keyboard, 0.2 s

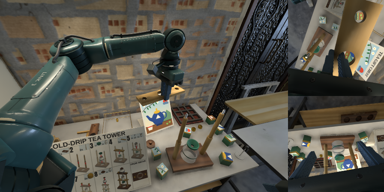R 336 423 111, -17 88 43, -93 0 -38, 98. L 87 252 384, -1 100 0, -47 0 88, 11. Base. Head 27 33. Camera 676, 0 55 84, 100 0 0

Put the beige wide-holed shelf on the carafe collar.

L> d37 s11 e4 x11
